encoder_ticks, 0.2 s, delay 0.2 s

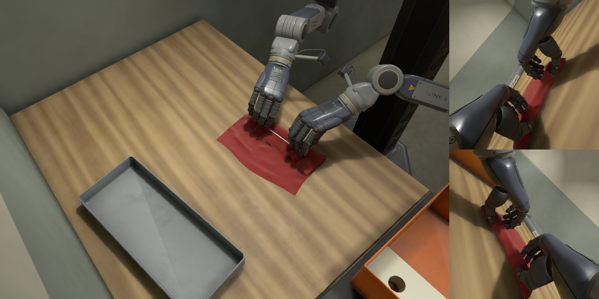R joints 45 8 -66 108 14 -53 -20, 496 -42 850, 40 6 -92, 71 61 35, 19, tips 17 32 123, 21 70 126, 4 64 124, -12 61 121, -28 63 109. L joints 60 37 -106 113 -6 -57 36, 483 77 850, 40 5 -91, -83 43 -34, 23, tips 16 -28 124, 21 -69 126, 4 -64 125, -12 -59 122, -28 -61 109. Torso joints 554. Base. Camera 927 405 1574, -32 -49 -81, -80 60 -5
2556,2142,1300,3276,2204,1448,1824,19,17,32,123,21,70,126,4,64,124,-12,61,121,-28,63,109,2732,2467,846,3336,1978,1403,2457,23,16,-28,124,21,-69,126,4,-64,125,-12,-59,122,-28,-61,109,554,0,0,2048

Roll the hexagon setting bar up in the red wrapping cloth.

2657,1974,1298,3281,2233,1560,1579,20,15,29,124,21,64,125,4,65,125,-12,60,121,-28,62,109,2818,2434,734,3332,1806,1472,2514,21,15,-28,124,21,-63,125,4,-64,125,-12,-60,122,-28,-62,109,554,0,0,2048
